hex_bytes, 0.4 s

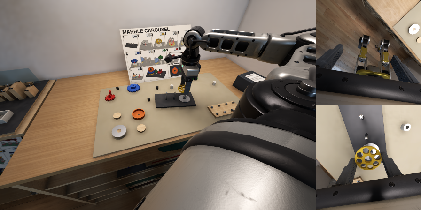R 125 332 441, 0 100 0, -8 0 100, 57. L -288 115 21, 0 100 0, 70 0 72, 110. Base. Head -46 46. Camera 1229, 0 72 70, 100 0 0

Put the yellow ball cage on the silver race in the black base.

763829804802811819931800800800800800800000800800800800800
